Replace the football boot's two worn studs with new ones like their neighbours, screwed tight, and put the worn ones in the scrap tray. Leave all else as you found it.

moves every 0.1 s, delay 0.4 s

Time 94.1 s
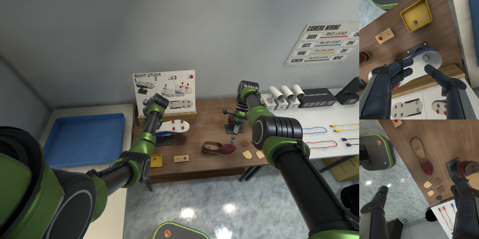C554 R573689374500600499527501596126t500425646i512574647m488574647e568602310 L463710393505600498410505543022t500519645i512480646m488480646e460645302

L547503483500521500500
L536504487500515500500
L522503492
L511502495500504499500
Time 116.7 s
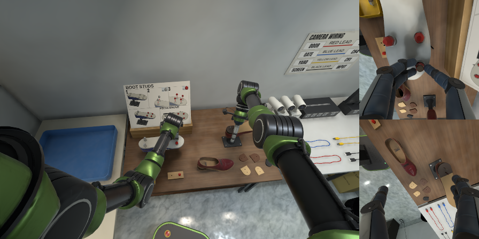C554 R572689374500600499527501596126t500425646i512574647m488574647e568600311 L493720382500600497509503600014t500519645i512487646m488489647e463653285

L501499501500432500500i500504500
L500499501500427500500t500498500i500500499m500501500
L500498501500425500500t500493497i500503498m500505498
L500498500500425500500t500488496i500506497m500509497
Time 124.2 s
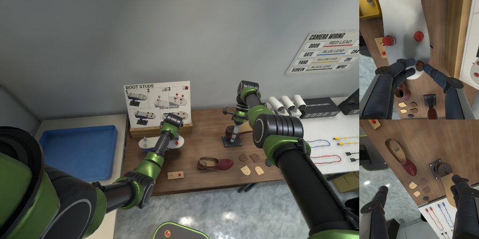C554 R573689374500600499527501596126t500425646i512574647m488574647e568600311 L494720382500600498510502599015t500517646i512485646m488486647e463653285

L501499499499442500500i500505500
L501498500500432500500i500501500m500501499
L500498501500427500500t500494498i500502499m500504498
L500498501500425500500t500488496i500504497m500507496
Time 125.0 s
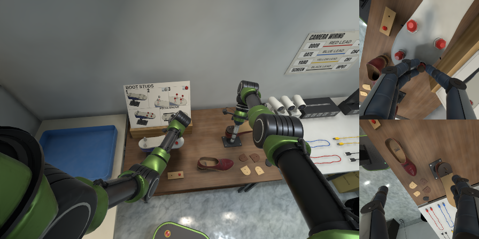C554 R572689374500600499527501596126t500425646i512574647m488574647e568600311 L494721382504600496440505580009t500520645i512493646m488494646e468649291

L500497501500424501500i500502499m500511495
L499496502500424501500i500499500
L498496502499424500500
L498497500499424500500m500515493
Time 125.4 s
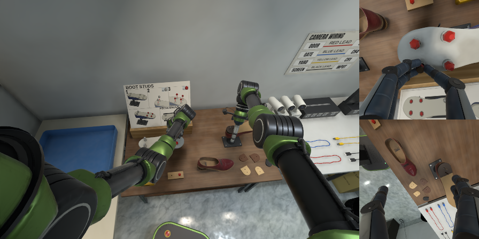C554 R573689374500600499527501596126t500425646i512574647m488574647e568600311 L494721382507600500400507507005t500517644i512496645m488493647e474641304

L498497499499424499500
L498497499500423499500
L498497499500423499500
L498497499500424499500
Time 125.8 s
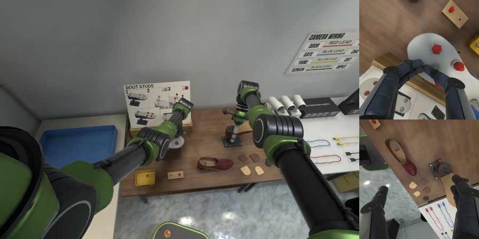C554 R572689374500600499527501596126t500425646i512574647m488574647e568600311 L494721383504600504428506431004t500516644i512498644m488492647e476629318

L498497498500424498500
L498498498500424498500
L498498497500423498500
L499498497500423497500
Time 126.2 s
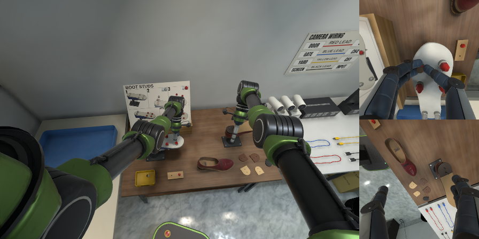C554 R572689374500600499527501596126t500425646i512574647m488574647e568600311 L494721383499600506505506400004t500516644i512498644m488492647e471627321

L499498497500423496500i500498501
L499498496500423496500
L499498496501424496500
L500499496502425497500
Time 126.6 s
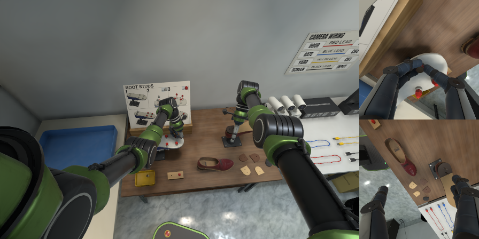C554 R572689374500600499527501596126t500425646i512574647m488574647e568600310 L493721383494600503578507438004t500516644i512498644m488493647e464639310

L501498496502441497500
L501498497502464498500
hold
L501498498502494499500
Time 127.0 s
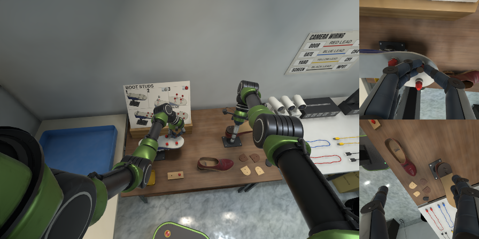C554 R572689374500600499527501596126t500425646i512574647m488574647e568600310 L493721383495600498600505508005t500517644i512497644m488493647e461648296

hold
hold
hold
Lt500493497m500510495
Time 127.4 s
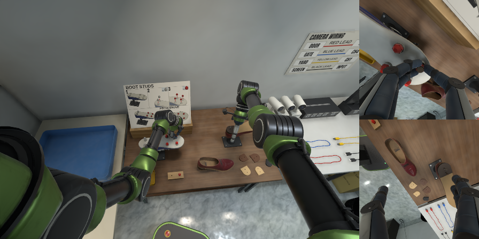C554 R573689374500600499527501596126t500425646i512574647m488574647e568600310 L493720382498600497577504564005t500517645i512497644m488493647e460651289

L501496498501504500500t500498499i500499500m500502499
L501495498500523500500t500501500m500499500
L501494498500546500500t500502500i500497500m500497500
L501493499500564500500t500503500i500496500m500496500
L502493500501572500500t500505500i500493500m500492500
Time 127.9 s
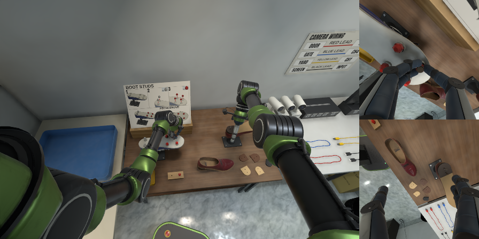C554 R573689374500600499527501596126t500425646i512574647m488574647e568600310 L493720382498600498575503566005t500517644i512497645m488493647e460652288

L502495501501574500500t500507500i500486501m500488500
L502496501500575500500i500486501m500491500
L502497500500575500500t500500501i500491501
L501497499499575500500t500496501
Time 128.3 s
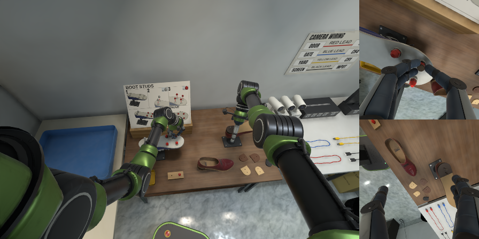C554 R573689374500600499527501596126t500425646i512574647m488574647e568600310 L493720382496600498591504541010t500520645i512494645m488491647e460650293

L501498498499575500500t500495500
L501497498499575500500
L502497497499575500500
L501497497499575500500
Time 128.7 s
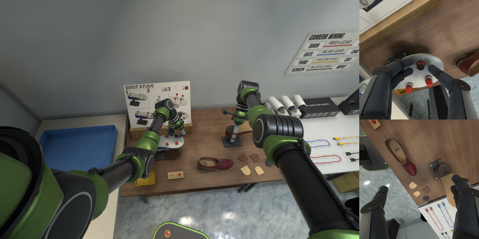C554 R573689374500600499527501596126t500425646i512574647m488574647e568600311 L493719383495600503587506450030t500527645i512480646m488480647e463641307

L501497497499575500500
L500497497499575501500
L500497496500575501500
L500497496500575501500
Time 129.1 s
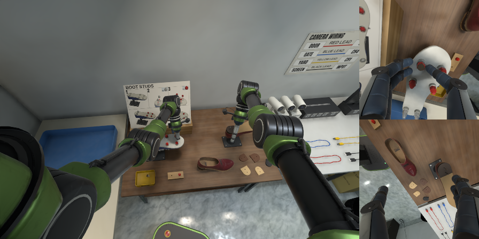C554 R572689374500600499527501596126t500425646i512574647m488574647e568600311 L493719383499600506520506402025t500522645i512479646m488480647e469631318

L500498496501575501500
L500498496501575501500
L499499496501575501500
L498499497501575502500
